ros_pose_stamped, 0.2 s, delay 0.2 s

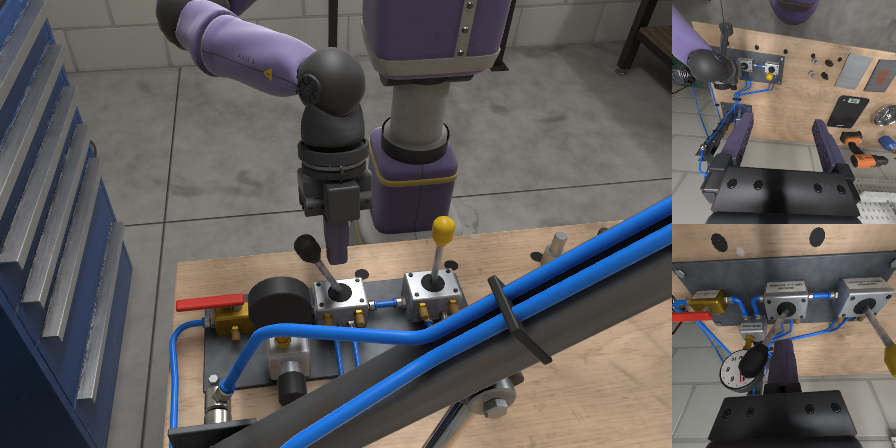R 409 -204 999, 31 0 -95, -8 100 -3, 0. L 359 -46 1325, 0 0 -100, 0 100 0, 68. Camera 826 -272 1445, -71 11 -69, 14 99 1
right_pose: {position: {x: 0.4095, y: -0.2044, z: 0.9993}, orientation: {x: -0.043, y: 0.987, z: -0.007, w: 0.156}}
right_gripper: {position: 0.0000}
left_pose: {position: {x: 0.3590, y: -0.0458, z: 1.3254}, orientation: {x: 0.000, y: -1.000, z: -0.001, w: 0.001}}
left_gripper: {position: 0.0680}

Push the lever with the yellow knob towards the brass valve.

right_pose: {position: {x: 0.3816, y: -0.1420, z: 1.0003}, orientation: {x: -0.044, y: 0.987, z: -0.008, w: 0.156}}
left_pose: {position: {x: 0.3587, y: -0.0434, z: 1.3260}, orientation: {x: 0.001, y: -1.000, z: -0.001, w: 0.001}}
